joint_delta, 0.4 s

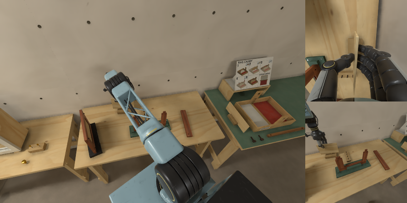R joints 2 84 -17 42 21 55 16, 953 -118 172, 0 0 -100, 85 -52 0, 0, tips 0 -15 176, 30 9 178, 0 9 177, -30 9 179. Torso joints 849. Camera 4 157 1179, 54 -39 -74, -59 -81 0

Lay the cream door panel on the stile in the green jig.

R481403485642516466460499t500520490i500490496m500491496r500487495 T503
